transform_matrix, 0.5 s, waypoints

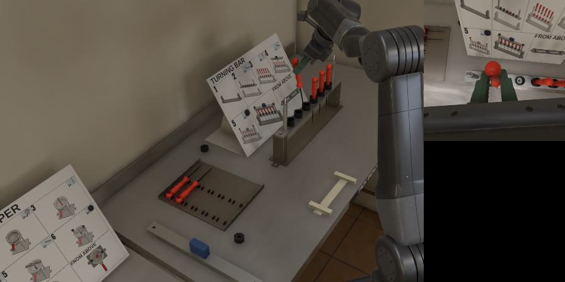R 698 19 308, 37 40 -84, 76 -64 3, 16. Base. Camera -460 473 962, 80 -11 -59, -20 -98 -9
matrix: 0.532 0.764 0.366 0.698 0.654 -0.645 0.395 0.019 0.538 0.029 -0.842 0.308; gripper: 0.016
base: 0.000 0.000 0.000

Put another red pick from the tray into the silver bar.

matrix: 0.550 0.645 0.531 0.751 0.468 -0.764 0.444 -0.041 0.692 0.004 -0.722 0.297; gripper: 0.009
